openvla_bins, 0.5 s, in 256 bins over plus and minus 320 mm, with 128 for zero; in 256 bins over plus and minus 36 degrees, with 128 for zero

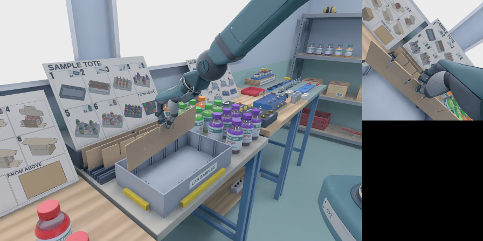R -46 10 683, -9 86 50, -82 -35 46, 0, tips 16 41 124, 24 53 125, 4 53 125. Base. Camera 412, 3 -93 -37

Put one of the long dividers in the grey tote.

130 132 132 128 130 129 0 128 128 128 128 129 128 128 128 128 128 128 128
